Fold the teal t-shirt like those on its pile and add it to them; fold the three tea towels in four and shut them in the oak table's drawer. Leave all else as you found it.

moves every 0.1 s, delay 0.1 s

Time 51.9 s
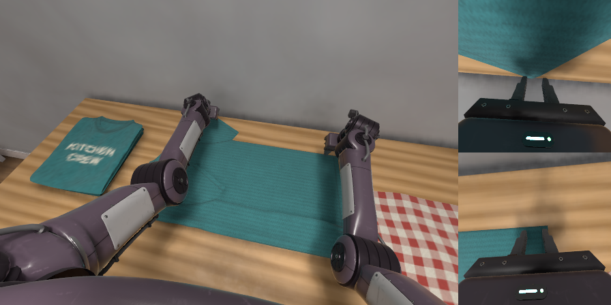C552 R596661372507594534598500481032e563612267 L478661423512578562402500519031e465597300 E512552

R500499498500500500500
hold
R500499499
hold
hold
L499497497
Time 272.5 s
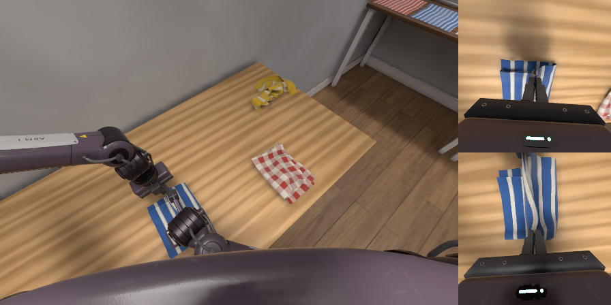C558 R470674287484596521581500559003e563626248 L446674318512599508579486559004e390560277 E494557

R502499499
hold
hold
hold
R499501498 L499501499
R496503496501500500500 L497504497
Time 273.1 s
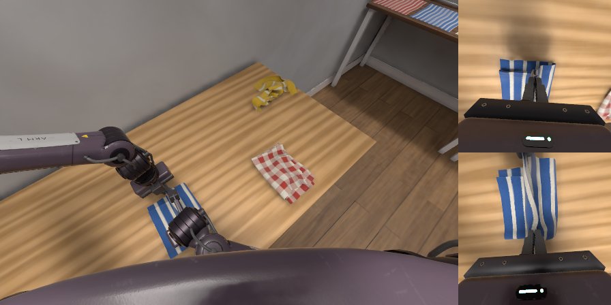C558 R470674287484596521581500559003e563626248 L446674318511599508579486559004e390560277 E494557

R491507494 L494508494501500500500
R488510492 L491512492501500499500
R486513490501499501500 L489515491
R486515490 L488517491
R488516491 L490517491
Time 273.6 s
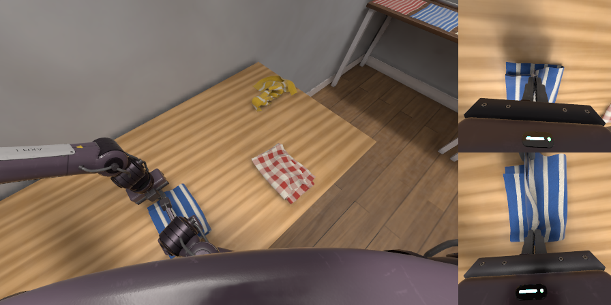C558 R463681283484596523580500560003e558626248 L441682314512599509579485559004e388563274 E494557

R489517491500500500500 L491518491e496514491
R490517492 L491517492e496515490
R492516493 L492516493e499510495
R495511494 L495511495
R499507496 L499507496
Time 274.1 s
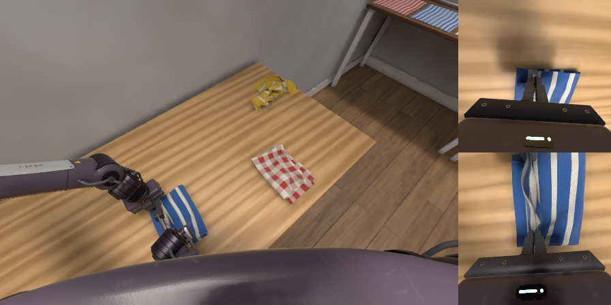C558 R458689280484596523580499560003e553626246 L436691310512599509579485559004e387568271 E494557

R500503498
L501500499
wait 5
R501500499500500500510 L501499500500500500504
R500500499500500500509 L500500499500500500508
R499500498 L499500498
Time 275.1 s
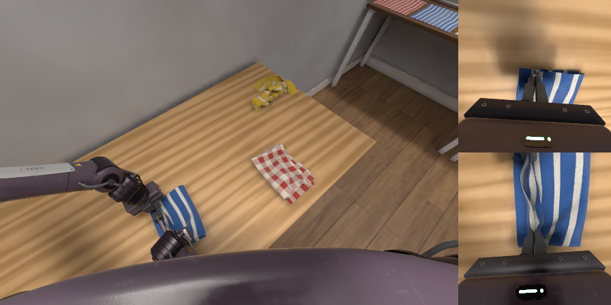C558 R457691279484596522580500560003e551626245 L436692310513599509579485559004e386569270 E494557

R499500498500500500515 L499500498500500500514
R500501498 L500500498
R500501498500500500512 L500500498501500500512
L499499498
R499500498 L499499498500500501500
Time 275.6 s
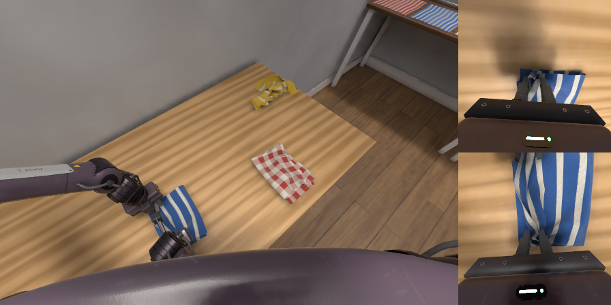C558 R457691278484596522580500560024e551626245 L435692309513599509579484559024e386569269 E494557

R498500497500500501500 L498500497499500501500
R496499496499500502500 L495500495499500502500
R492499493497500504500 L490500492497500504500
R489500490496499506500 L487499489496500506500
R488500489496499507500 L485499488496500507500
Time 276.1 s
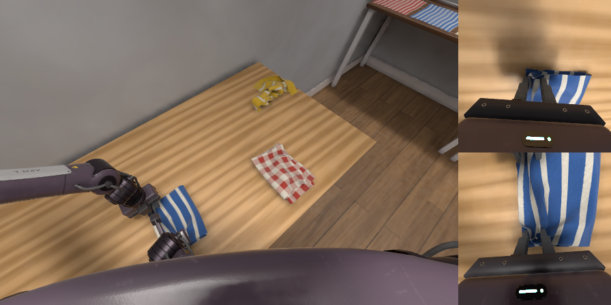C558 R454691276481596520580503560024e550626242 L432692307509599507580488559024e386569269 E494557

R488498490495499507500 L485498488495501507500
R489492491 L488492489496501505500e496501494
R490485492499500502500 L491485491e490496487
R493479494 L493480493
R496477495 L496477497
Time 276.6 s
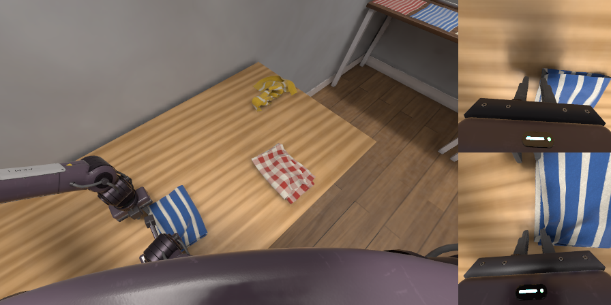C558 R447688272472595513579515560024e547626236 L424689301500600500581500559024e383567266 E494557

R499477497 L499476498
R500477499 L500477498
R500478499 L500477499
R500478498 L500477499
R500480498 L501478498
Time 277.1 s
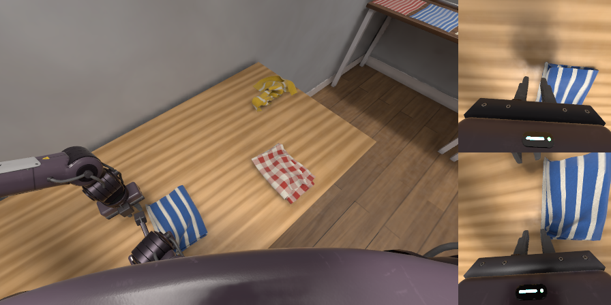C558 R446675270472595513579515560024e547626241 L423675300500600500581500559024e379560260 E494557

R500483499 L501481498
R501487499 L501487499
R501492499 L501492500
R501496500 L501496499
hold
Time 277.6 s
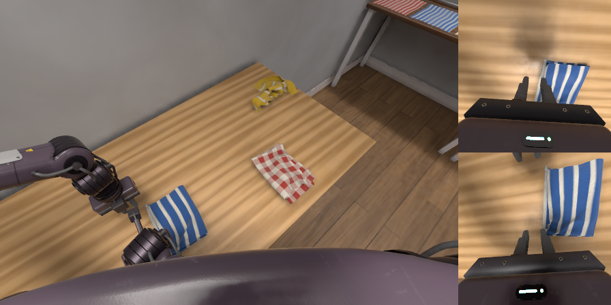C558 R446668270472595513579515560024e547626244 L423668300500600500581500559024e377558258 E494557

hold
hold
R504500504501499499500 L502496501501498500500
R509500510501499498500 L502493504501496500500
R515499521502498497500 L502488508501494500500
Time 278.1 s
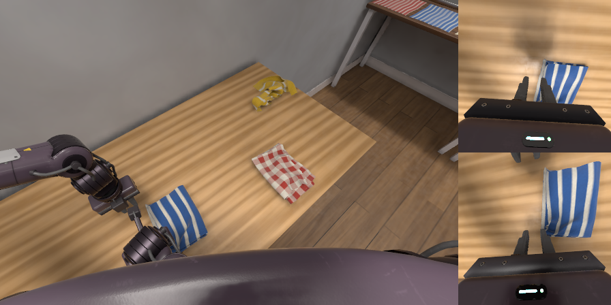C558 R447668272473595514578513561024e547626245 L423667301500600501579499561024e377558258 E494557

R521498531504497495503 L503483511502491500503
R526497538505497493500 L505479514503489500500
R529496542505497493504 L505478516503487500500
R530495542505497493500 L506477516503487500500e502491506
R530495540505497492500 L507478516503487499505
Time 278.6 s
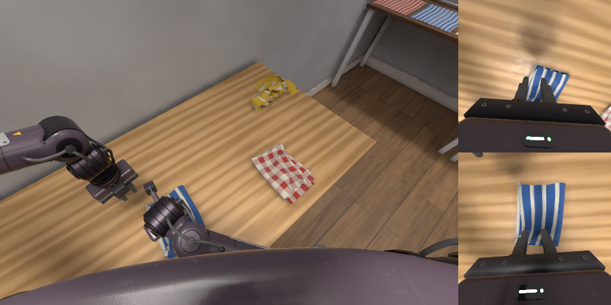C558 R460666294484596521575498566028e553625253 L425656309500600506564495577027e378554258 E494557

R531494539505497492500 L508479516503487499500
R532493537505496492503 L508480516503487500500
R532493534505495492500 L510481516503487500500
R533492531504494493500 L511482517504487499503
R534490529503491494500 L512483516504488499500
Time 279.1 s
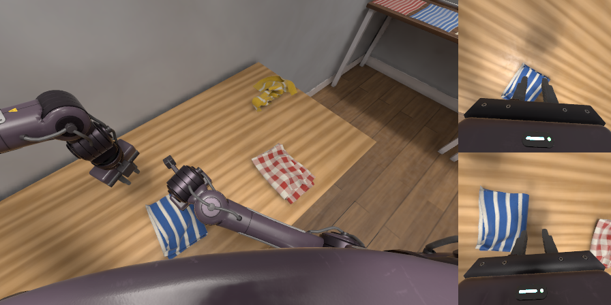C558 R477663314496596529567482572031e560624260 L429645319499599512542489590032e380552263 E494557

R534488528503487495504 L512483516504490499500
R533487528502486495500 L513484516504491498500
R532484527501486495500 L513485517504491498504
R532481527501485495500 L513485517504490498500
R532479527502485495503 L515485518505490498500
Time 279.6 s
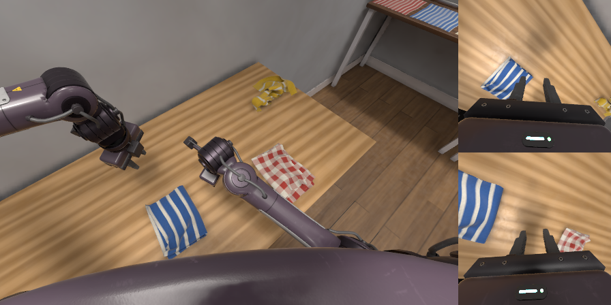C558 R495655331497595531544474586035e564624256 L435637329499598520524481595036e383550268 E494557

R531477526502486495500 L516486518505491499500e512493516
R531476525502486495500 L516486518504491499504
R531473525502485495500 L517487518504491498500
R530471524502485495504 L518488518505491498500
R529470524502486495500 L518489517505490498500
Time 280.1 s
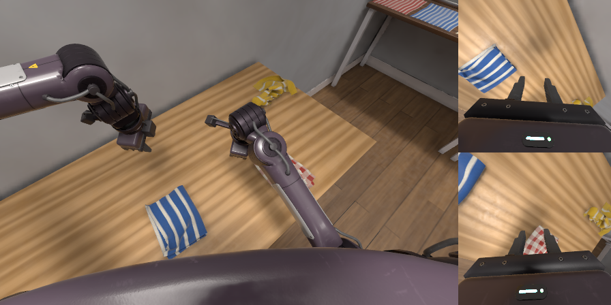C558 R511640345496594533515468594042e558625257 L444629340498596528506472596040e389547276 E494557

R528469523502486495500 L518489517504490498503
R526471520501487495500 L518491516504492499500
R522475517501489496500e492494519 L516493514504493499500
R515482511501493497500e496495515 L512495509502495499500
R509488505501496498503e497496509 L507496505501497499500
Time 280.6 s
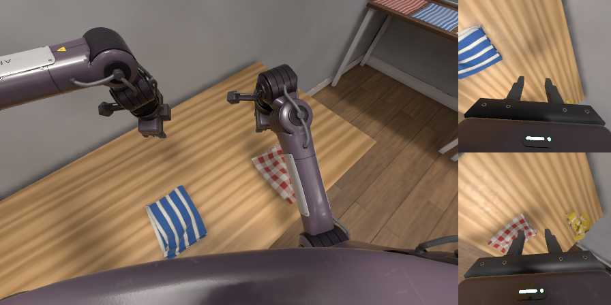C558 R523626356496594534491466594042e551622264 L452625348496594533491466594043e396546283 E494557

R504494502501498499500 L503497501
hold
hold
R501499499500500500503
R501499499
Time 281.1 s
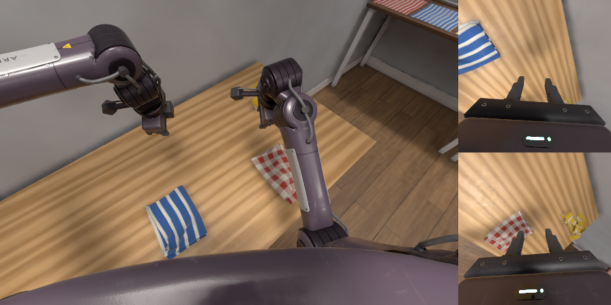C558 R525625357496594534489465593045e551622265 L453625349496594534489466593043e397546284 E494557

hold
hold
hold
B502496501
B505490503
B509483505
